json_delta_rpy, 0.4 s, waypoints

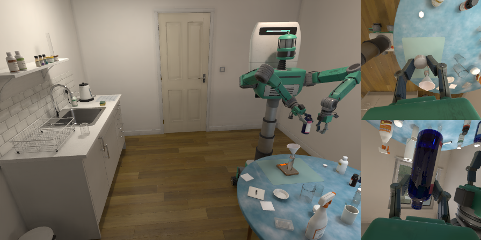R 511 0 415, 88 20 -42, -23 97 0, 46. L 481 136 320, 0 -1 -100, 98 22 0, 27. Base. Camera 1752 -969 1010, -91 6 -40, 7 100 -1

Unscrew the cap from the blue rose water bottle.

{"right": {"position": {"x": -0.3, "y": -0.1, "z": 0.7}, "rotation": {"roll": 0.1, "pitch": 0.0, "yaw": 0.0}, "grip": 0.32}, "left": {"position": {"x": 0.2, "y": 0.5, "z": -3.0}, "rotation": {"roll": 0.0, "pitch": 0.1, "yaw": -2.6}, "grip": 0.00}}
